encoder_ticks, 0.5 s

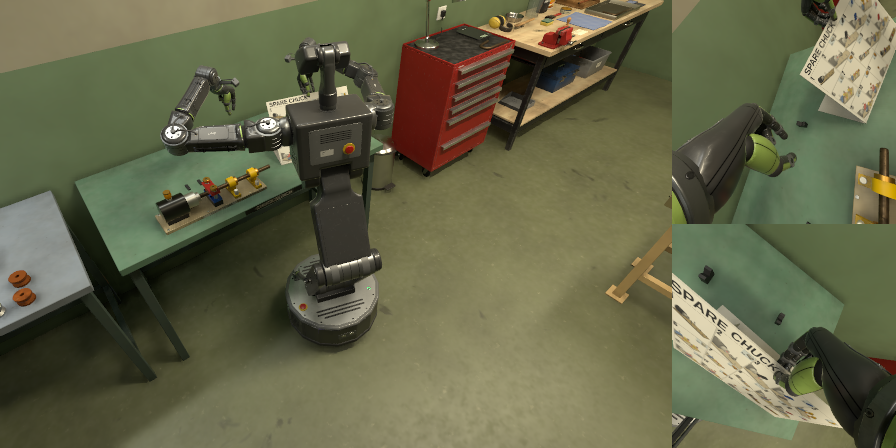R joints 89 15 -69 70 76 -102 39, 534 -53 1101, -46 -10 -88, 86 20 -47, 4, tips 16 36 124, 19 56 126, 5 54 126, -12 54 120, -27 53 109. L joints 104 85 -78 120 99 -74 8, 398 321 1156, 0 0 -100, -87 49 0, 13, tips 15 -27 124, 15 -67 125, 6 -43 74, -10 -40 66, -21 -39 59. Torso joints 468. Base. Camera -1180 378 1980, 67 -23 -71, -32 -95 0
3066,2216,1262,2840,2914,890,2489,4,16,36,124,19,56,126,5,54,126,-12,54,120,-27,53,109,3228,3018,1159,3412,3179,1202,2133,13,15,-27,124,15,-67,125,6,-43,74,-10,-40,66,-21,-39,59,468,0,0,2048

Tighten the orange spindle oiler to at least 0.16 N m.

3214,2199,1197,2753,3038,865,2458,30,15,24,125,20,69,125,4,69,125,-12,70,121,-27,72,109,3227,3017,1158,3412,3179,1203,2134,13,15,-27,124,15,-67,126,6,-43,74,-10,-41,65,-21,-39,59,469,0,0,2048
